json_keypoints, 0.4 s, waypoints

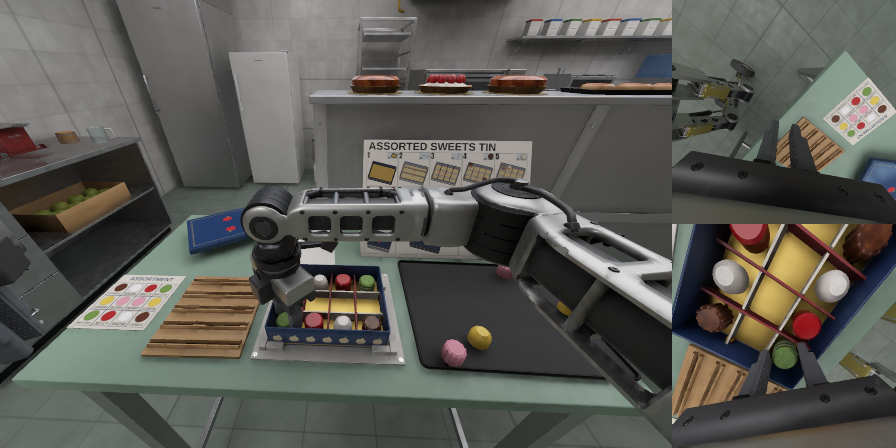R 406 49 904, 0 0 -100, -80 -60 0, 37. L 308 310 1032, 0 0 -100, 94 34 0, 16. Base. Camera 129 -9 1269, 84 -9 -54, -10 -99 0
{"right": {"points": [405.8, 48.9, 1023.9, 428.9, 65.8, 903.9, 382.8, 31.5, 904.0]}, "left": {"points": [307.6, 310.8, 1151.5, 324.8, 316.5, 1031.6, 291.1, 304.1, 1031.5]}, "base": [0.0, 0.0, 0.000]}

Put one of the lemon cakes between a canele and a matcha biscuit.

{"right": {"points": [405.5, 47.0, 1058.2, 428.4, 64.2, 938.2, 382.6, 29.6, 938.2]}, "left": {"points": [307.5, 310.9, 1151.8, 324.7, 316.6, 1031.9, 291.0, 304.3, 1031.8]}, "base": [-0.2, -0.1, 0.000]}
